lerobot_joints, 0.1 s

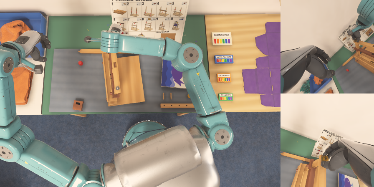R joints 106 6 -85 70 64 -97 105, 597 -22 333, 5 21 -98, 76 -64 -10, 16, tips 14 32 124, 24 63 125, 6 63 124. L joints 114 37 -62 74 85 -95 13, 560 224 508, 0 0 -100, -91 42 0, 33, tips 15 -23 125, 24 -70 125, 7 -71 126. Torso joints 329. Base. Camera 188 13 1154, 16 -7 -98, -38 -93 0
{"right_j1.pos": 106.0, "right_j2.pos": 5.9, "right_j3.pos": -84.7, "right_j4.pos": 70.0, "right_j5.pos": 63.9, "right_j6.pos": -97.2, "right_j7.pos": 104.7, "right_grip.pos": 17, "right_thumb_x.pos": 14.4, "right_thumb_y.pos": 31.9, "right_thumb_z.pos": 123.9, "right_index_x.pos": 23.7, "right_index_y.pos": 63.0, "right_index_z.pos": 125.1, "right_middle_x.pos": 6.2, "right_middle_y.pos": 63.2, "right_middle_z.pos": 124.2, "left_j1.pos": 114.1, "left_j2.pos": 37.0, "left_j3.pos": -62.2, "left_j4.pos": 74.1, "left_j5.pos": 84.6, "left_j6.pos": -94.9, "left_j7.pos": 13.2, "left_grip.pos": 34, "left_thumb_x.pos": 15.5, "left_thumb_y.pos": -22.9, "left_thumb_z.pos": 124.6, "left_index_x.pos": 23.8, "left_index_y.pos": -70.1, "left_index_z.pos": 125.2, "left_middle_x.pos": 6.8, "left_middle_y.pos": -71.0, "left_middle_z.pos": 125.7, "t1.pos": 329.1, "forward.pos": 0.0, "left.pos": 0.0, "turn_left.pos": 0.0}

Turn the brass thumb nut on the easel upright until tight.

{"right_j1.pos": 107.0, "right_j2.pos": 1.2, "right_j3.pos": -84.9, "right_j4.pos": 62.0, "right_j5.pos": 66.0, "right_j6.pos": -102.7, "right_j7.pos": 111.4, "right_grip.pos": 3, "right_thumb_x.pos": 14.4, "right_thumb_y.pos": 30.9, "right_thumb_z.pos": 123.9, "right_index_x.pos": 23.7, "right_index_y.pos": 64.0, "right_index_z.pos": 125.1, "right_middle_x.pos": 6.2, "right_middle_y.pos": 64.2, "right_middle_z.pos": 124.2, "left_j1.pos": 114.6, "left_j2.pos": 36.8, "left_j3.pos": -62.1, "left_j4.pos": 73.9, "left_j5.pos": 84.6, "left_j6.pos": -95.3, "left_j7.pos": 13.3, "left_grip.pos": 35, "left_thumb_x.pos": 15.6, "left_thumb_y.pos": -23.4, "left_thumb_z.pos": 124.7, "left_index_x.pos": 23.8, "left_index_y.pos": -70.8, "left_index_z.pos": 125.1, "left_middle_x.pos": 6.8, "left_middle_y.pos": -70.9, "left_middle_z.pos": 125.7, "t1.pos": 326.9, "forward.pos": 0.0, "left.pos": -0.1, "turn_left.pos": 0.0}
